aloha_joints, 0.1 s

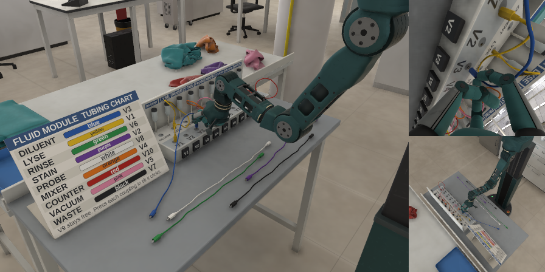R joints 1 21 88 0 -98 -4, 627 -5 974, 77 3 -63, 63 4 77, 16, tips 0 30 107, 8 5 149, -9 5 149. Torso joints 795. Base. Camera -168 782 1625, 59 -60 -54, -72 -69 0
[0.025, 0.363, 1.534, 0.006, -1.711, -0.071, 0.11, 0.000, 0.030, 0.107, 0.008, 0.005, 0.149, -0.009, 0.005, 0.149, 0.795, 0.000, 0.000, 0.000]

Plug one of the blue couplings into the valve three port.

[0.028, 0.368, 1.508, 0.007, -1.688, -0.073, 0.01, 0.000, 0.030, 0.107, -0.001, 0.001, 0.144, 0.002, -0.001, 0.142, 0.795, 0.000, 0.000, 0.000]
